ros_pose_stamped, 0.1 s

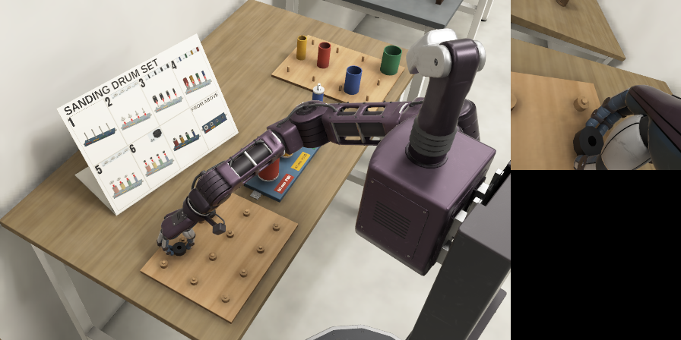R 465 227 17, 0 0 -100, 58 82 0, 28, tips 13 19 105, 20 60 105, 5 59 105, -8 33 55, -18 33 50. Base. Camera -155 659 1107, 44 -50 -74, -75 -66 0
pose: {position: {x: 0.4651, y: 0.2267, z: 0.0168}, orientation: {x: 0.302, y: 0.953, z: -0.001, w: 0.001}}
gripper: {position: 0.0283}
thumb: {thumb_x: 0.0126, thumb_y: 0.0186, thumb_z: 0.1048}
index: {index_x: 0.0201, index_y: 0.0596, index_z: 0.1055}
middle: {middle_x: 0.0052, middle_y: 0.0594, middle_z: 0.1052}
ring: {ring_x: -0.0079, ring_y: 0.0334, ring_z: 0.0550}
little: {little_x: -0.0180, little_y: 0.0326, little_z: 0.0496}
base: {forward: 0.0000, left: 0.0000, turn_left: 0.000}

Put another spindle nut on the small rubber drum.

gripper: {position: 0.0118}
thumb: {thumb_x: 0.0136, thumb_y: 0.0316, thumb_z: 0.1018}
index: {index_x: 0.0191, index_y: 0.0526, index_z: 0.1045}
middle: {middle_x: 0.0052, middle_y: 0.0554, middle_z: 0.1042}
ring: {ring_x: -0.0079, ring_y: 0.0344, ring_z: 0.0540}
little: {little_x: -0.0180, little_y: 0.0336, little_z: 0.0486}
base: {forward: -0.0001, left: 0.0000, turn_left: 0.000}
